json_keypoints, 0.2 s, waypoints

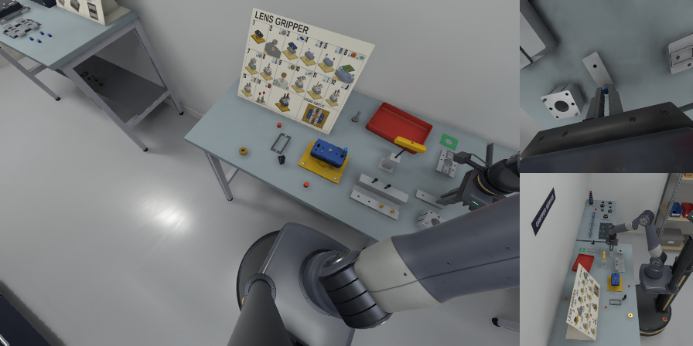R 444 -219 39, 1 0 -100, 98 -17 1, 10. Base. Head 30 64. Camera -5 184 611, 38 22 -90, 50 -87 0
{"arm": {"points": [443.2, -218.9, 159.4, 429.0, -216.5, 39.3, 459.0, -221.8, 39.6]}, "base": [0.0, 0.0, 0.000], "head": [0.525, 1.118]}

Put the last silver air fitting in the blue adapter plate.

{"arm": {"points": [443.1, -214.8, 179.2, 434.3, -213.5, 59.1, 454.0, -216.9, 59.3]}, "base": [0.1, 0.0, 0.000], "head": [0.523, 1.117]}
